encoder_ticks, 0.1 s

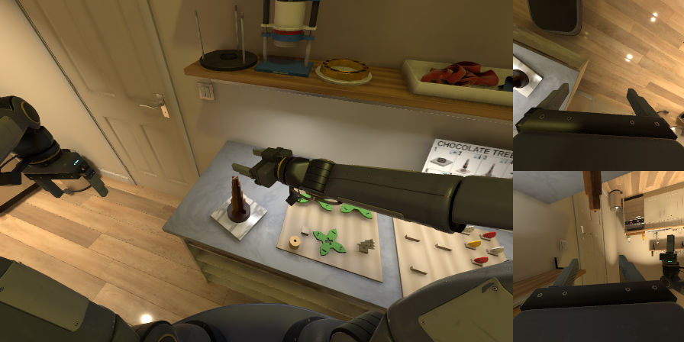R joints -18 10 5 122 114 18 -142, 473 15 1206, 63 71 -31, -75 67 0, 75. L joints 4 11 -25 78 -13 83 -27, 400 462 1164, 0 0 -100, 0 100 0, 110. Torso joints 567. Base. Camera 53 -1 1583, 70 -2 -71, -3 -100 0
1848,2156,2099,3432,3346,2250,432,75,2092,2173,1765,2935,1898,2988,1737,110,567,0,0,2048

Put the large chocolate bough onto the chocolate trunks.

1846,2156,2094,3437,3382,2252,426,96,2092,2173,1765,2934,1898,2989,1737,110,567,0,0,2048
